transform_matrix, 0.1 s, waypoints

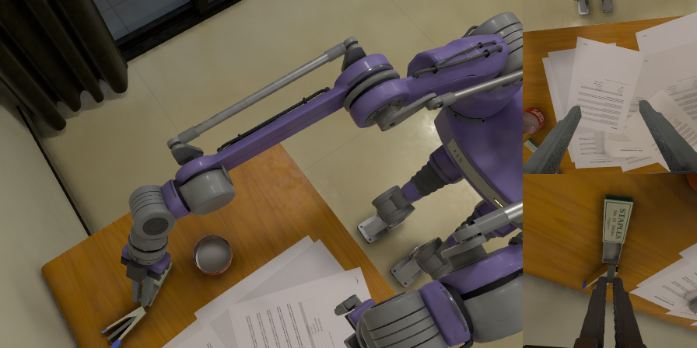R 789 -207 808, 48 29 -83, -52 85 0, 8. L 507 75 990, 0 0 -100, 0 100 0, 80. Camera 642 -1 1746, -20 -29 -94, -83 56 0
right matrix: -0.704 -0.524 0.479 0.789 -0.434 0.852 0.293 -0.207 -0.562 -0.002 -0.827 0.808; gripper: 0.008
left matrix: -1.000 0.000 0.000 0.507 0.000 1.000 0.000 0.075 0.000 0.000 -1.000 0.990; gripper: 0.080

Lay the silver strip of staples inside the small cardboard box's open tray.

right matrix: -0.701 -0.520 0.488 0.793 -0.431 0.854 0.292 -0.207 -0.569 -0.006 -0.823 0.805; gripper: 0.006
left matrix: -1.000 0.000 0.000 0.506 0.000 1.000 0.000 0.075 0.000 0.000 -1.000 0.990
